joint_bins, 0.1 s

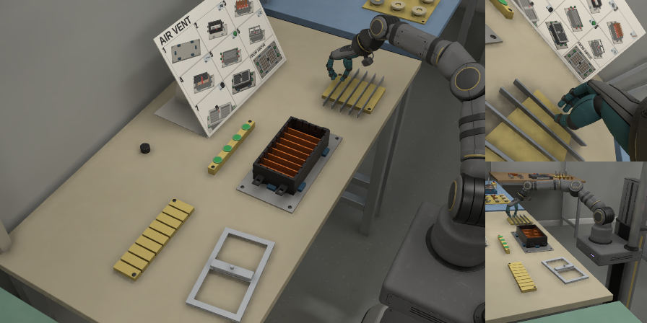R joints 73 59 56 59 -25 50 -35, 527 -363 907, 0 0 -100, 100 0 0, 13, tips 13 27 104, 20 52 106, 5 52 105. Torso joints 474. Base. Camera 76 924 1922, 36 -60 -71, -86 -50 -2

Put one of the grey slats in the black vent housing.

129 129 128 129 128 127 128 40 128 128 128 128 128 128 128 128 128 128 128 128 128
